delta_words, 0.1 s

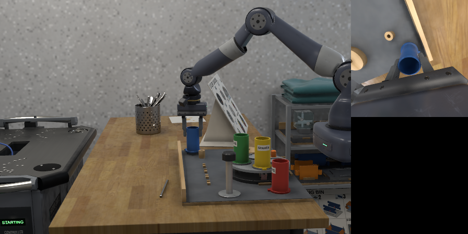R 56 442 1971, 0 100 0, -99 0 15, 49. Base. Camera 534, -1 19 98, 100 3 0

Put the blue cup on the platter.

R up 25 close 6
